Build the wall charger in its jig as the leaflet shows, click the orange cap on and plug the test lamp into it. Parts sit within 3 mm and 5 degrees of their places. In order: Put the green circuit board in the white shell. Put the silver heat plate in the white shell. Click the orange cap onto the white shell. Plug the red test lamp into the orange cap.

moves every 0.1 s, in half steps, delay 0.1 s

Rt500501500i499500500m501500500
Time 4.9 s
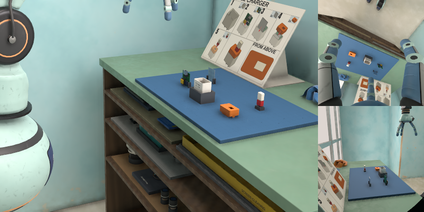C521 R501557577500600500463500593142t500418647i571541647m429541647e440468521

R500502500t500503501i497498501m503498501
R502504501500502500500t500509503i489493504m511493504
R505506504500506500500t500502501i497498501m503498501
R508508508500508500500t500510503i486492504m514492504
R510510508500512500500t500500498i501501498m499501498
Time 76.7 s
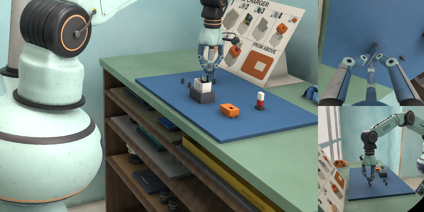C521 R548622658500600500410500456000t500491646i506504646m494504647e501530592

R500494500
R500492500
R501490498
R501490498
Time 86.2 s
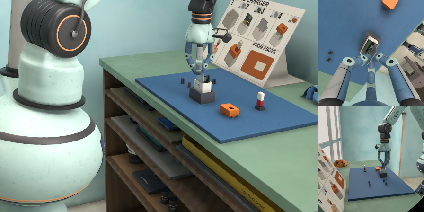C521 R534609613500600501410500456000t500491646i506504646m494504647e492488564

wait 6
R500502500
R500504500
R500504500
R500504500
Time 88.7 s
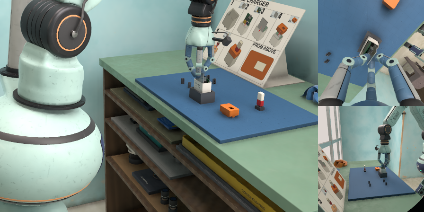C521 R534611613500600501410500456004t500488647i508505646m493505647e493489564

hold
Rt500499500m496502500
Ri502501500m497501500
Ri502500501
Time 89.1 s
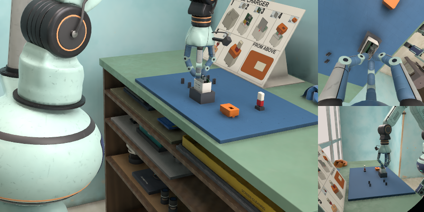C521 R534611613500600501410500456012t500486647i511507646m488507646e493489564

hold
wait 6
R500498500500502500500
R500496500500504500500
R500494500500506500500
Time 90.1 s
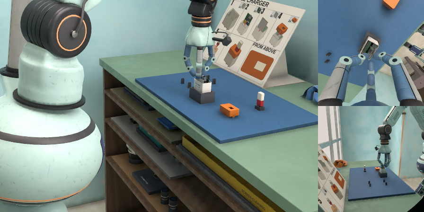C521 R534611613500600501410500457013t500486647i513507647m488507646e492489564

R503492499500510500500
R503490497500512500500
R503488497500516500500
R502486494500518500500
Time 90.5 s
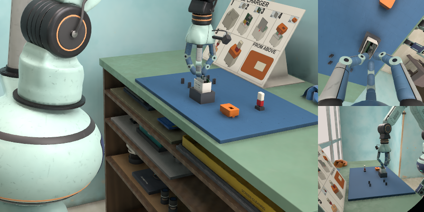C521 R535609613500600501406500465013t500486647i513507647m488507646e492488563

R506486492500520500500t500499500i501501500m499500500
R509484489500524500500
R511484485499526502500t500497500i502502500m498501500
R511486483499526502500i502501500m498501500
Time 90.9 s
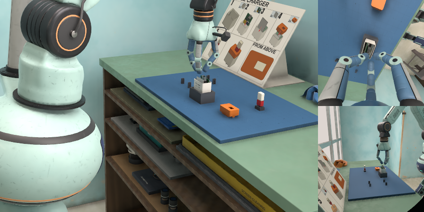C521 R536606611500600501402500481014t500485647i513508647m487507646e491487561

R514488482500528500500t500496500i503502500m497502500
R515490478500528500500
R518492473500530500500t500496500i503502500m496502500
R519494469500532500500
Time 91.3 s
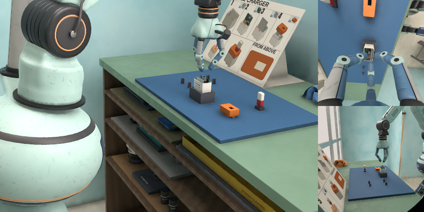C521 R539603606500600501400500503021t500481647i516509647m484509646e492485558

R522494463500532500500t500496500i504502500m496502500
R523498464498534499500
R525502465498534499500t500496500i504502500m497502500
R524504467500532500500
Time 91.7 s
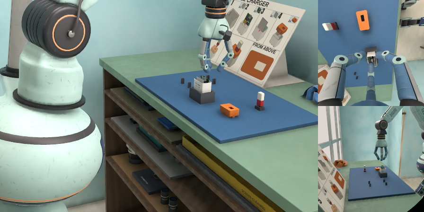C521 R544602598500600501404500528030t500477647i520511647m480511646e493484554

R524506467500534500500t500496500i503502500m497502500
R524512467499532502500
R523516466499532502500t500497500i503502500m496502500
R522520468498532499500t500498500
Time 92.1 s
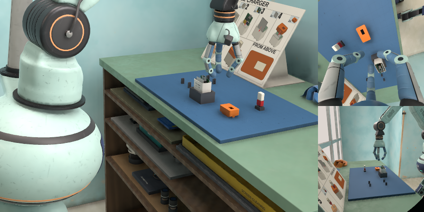C521 R550604591500600501414499552037t500473647i523513647m477513646e496486552

R520524472498532499500t500496500i504502500m496502500
R517526475500530500500t500497500
R515528478500528500500t500496500i504502500m497502500
R512530481500528500500
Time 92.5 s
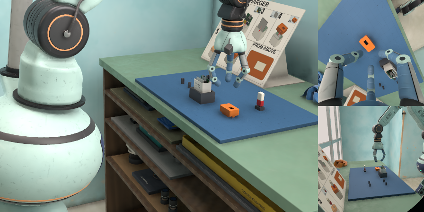C521 R554610584500600501429499570045t500469647i526515647m474515646e500488551

R509530482500526500500t500496500i503502500m497502500
R508528486498524499500
R506528492498522499500t500496500i503502500m496502500
R503524497501518498500
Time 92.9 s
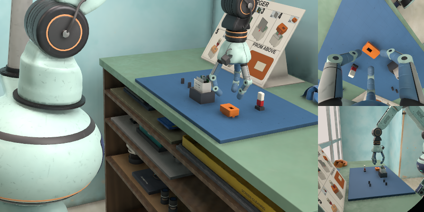C521 R556616581500600500444500583052t500465647i529517647m471517646e504492552

R502520496501516498500i502501500
R501518498500514500500m499501500
R500516500500510500500
R500512500500506500500
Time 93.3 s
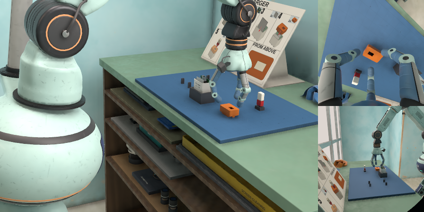C521 R556621581500600500454500589057t500463647i531518647m468518646e506494552

R499506502500504500500
hold
R500502500
hold
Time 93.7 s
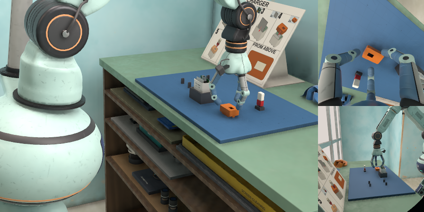C521 R556622581500600500456500590058t500463647i531518647m468518646e506494553

hold
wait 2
R500504500t500501500i498499500m501499500
R500506500i499500500m501500500
R498508499i499499500
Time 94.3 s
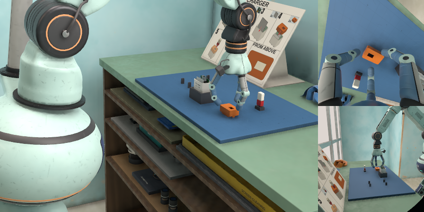C521 R556623581500600500456500590057t500463647i531518647m468518646e507495553

R499512497t500501500
R499514497t500501500i498499500m501499500
R501512498i499500500
R501512498t500501500i499499500
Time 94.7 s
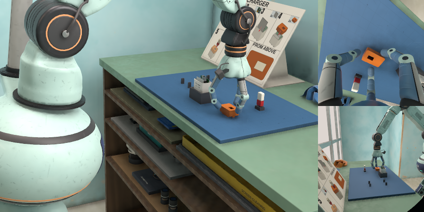C521 R556625580500600500456500590054t500465647i530517647m469518646e508496553

R500512500i501500500
R500510500i499499500
R500508500t500501500i500500499m501500500
Ri499500500
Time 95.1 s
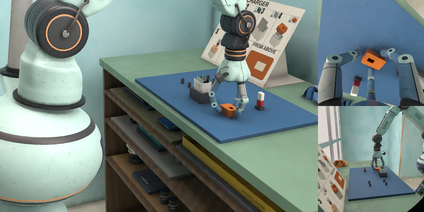C521 R556628580500600500456500590053t500465647i529517647m470517646e509497554

R500502500i500501500
Rt500505500i496498500m504497500
hold
Rt500505500m504497500
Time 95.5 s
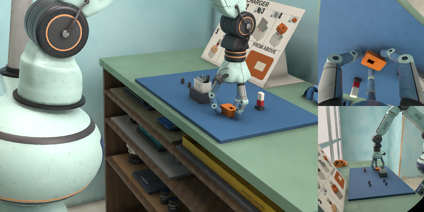C521 R556628580500600500456500590048t500468647i528516646m472516646e509497554

Rt500505500i496498500m504498500
Rt500505500i496498500m504498500
Rt500505500i497498500m504498500
Rt500502500i501500500m501500500
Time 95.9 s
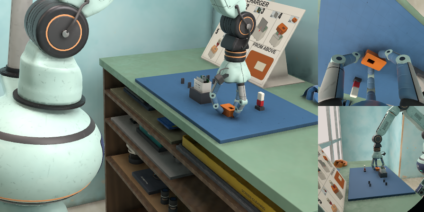C521 R556628580500600500456500590039t500474647i524514647m476514647e509497554

Rt500505498i494496498m506497498
Rt500509496i488493495m512493495
Rt500513494i482490492m517490492
hold
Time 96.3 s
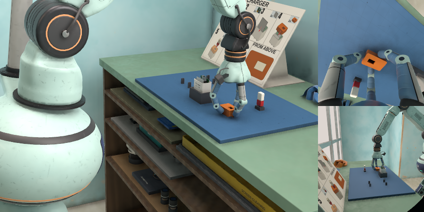C521 R556628580500600500456500590035t500476646i523513646m477513646e509497554

hold
Rt500510496
hold
Ri484492493
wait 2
R500498500
R500496500
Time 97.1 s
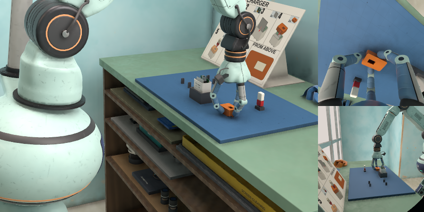C521 R556628580500600500456500590034t500477646i522513646m477513646e509497554

R500494500
R500492500
R500490500
R499490502
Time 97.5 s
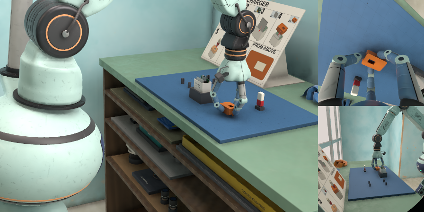C521 R556627580500600500456500590034t500477646i522513646m477513646e508496553

R499492502
R500492500
R500494500m516493493
R500496500
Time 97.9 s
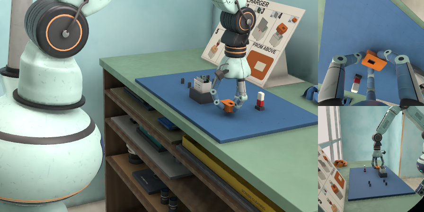C521 R556625580500600500456500590034t500477646i522513646m477513646e507495553

hold
hold
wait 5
R500496500
R500492500
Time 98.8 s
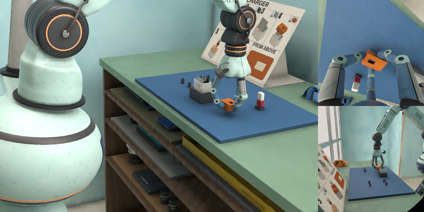C521 R556624580500600500456500590034t500477646i522513646m478513646e507495553

R498486499
R498484499
R497480503i483493492m517493492
R496474505
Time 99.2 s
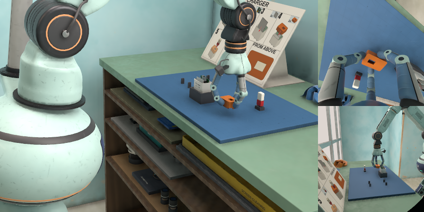C521 R556621580500600500456500590034t500477646i522513646m478513646e505493552

R495470507
R494468510
R492468514
R489468517
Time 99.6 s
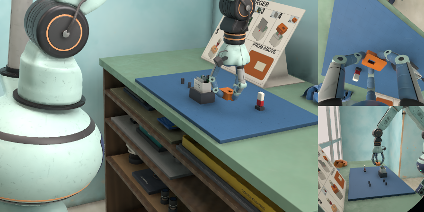C521 R555614582500600500456500590034t500477646i522513646m478513646e501489551

R488470519
R486472523501500503500
R484474528
R483474530
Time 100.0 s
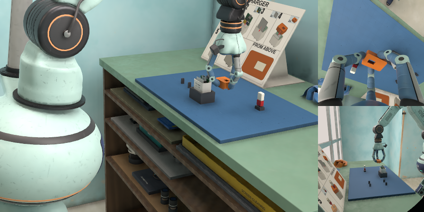C521 R552608587500600501456499590034t500477646i522513646m478513646e497486552

R483478532
R481484531
R480488533
R481490535
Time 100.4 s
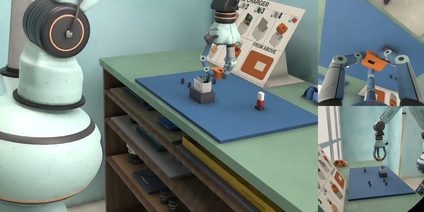C521 R548603594499600501457499590034t500477646i522513646m478513646e494485554

R481492535502500501500
R483496532
R483500530
R484504528
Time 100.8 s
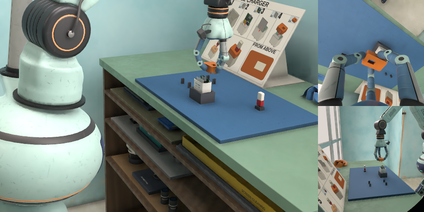C521 R544602601499600501457499590034t500477646i522513646m478513646e493485556

R488506525
R491506522
R491508518
R491512516
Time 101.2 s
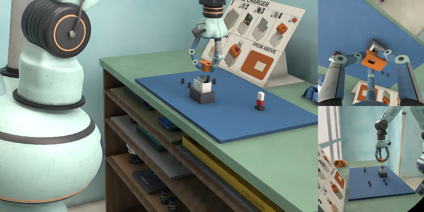C521 R541603607499600501456499590034t500477646i522513646m478513646e493486559

R493512512
R494510510
R496510509
R497512507
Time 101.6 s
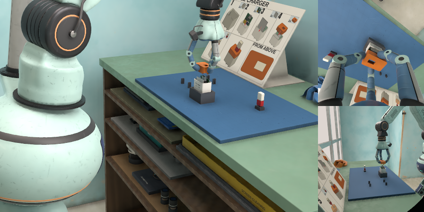C521 R539606610499600501456499590034t500477646i522513646m478513646e493488561

R498510504502500501500t500509497i482494493
R499508502
R500508500
R500508500
